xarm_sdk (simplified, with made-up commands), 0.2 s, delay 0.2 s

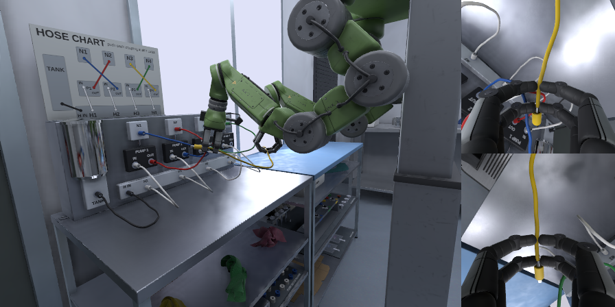R 406 -91 980, 17 4 -98, 73 67 15, 1, tips 19 -9 131, 18 8 131, -18 10 130, -18 -10 131. L 456 199 1033, 34 -1 -94, -68 69 -25, 1, tips 19 9 131, 18 -8 131, -18 -10 130, -18 8 130. Base. Camera -105 750 1163, 63 -75 -18, -77 -64 -5
right.set_servo_cartesian([405.9, -91.3, 980.4, 171.3, 4.9, 131.9])
right.set_gripper_position(7)
right.move_thumb(18.7, -9.1, 130.8)
right.move_index(18.4, 8.0, 130.9)
right.move_middle(-18.4, 9.6, 130.4)
right.move_ring(-18.4, -9.5, 130.5)
left.set_servo_cartesian([455.7, 198.9, 1032.9, -165.1, 13.3, -132.0])
left.set_gripper_position(7)
left.move_thumb(18.6, 8.6, 130.6)
left.move_index(18.4, -8.4, 130.9)
left.move_middle(-18.4, -10.3, 129.8)
left.move_ring(-18.4, 8.4, 129.9)
base.move(0.0, 0.0, 0.0)

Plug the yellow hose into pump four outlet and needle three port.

right.set_servo_cartesian([418.7, -158.6, 998.1, 165.5, 10.1, 147.2])
right.set_gripper_position(0)
right.move_thumb(18.7, -3.1, 127.3)
right.move_index(18.4, -2.2, 125.4)
right.move_middle(-18.4, 0.8, 125.8)
right.move_ring(-18.4, 0.0, 125.8)
left.set_servo_cartesian([417.2, 123.1, 1059.1, -165.2, 18.1, -147.2])
left.set_gripper_position(0)
left.move_thumb(18.6, 2.6, 126.9)
left.move_index(18.4, 1.9, 125.1)
left.move_middle(-18.4, -1.9, 125.4)
left.move_ring(-18.4, 0.1, 125.6)
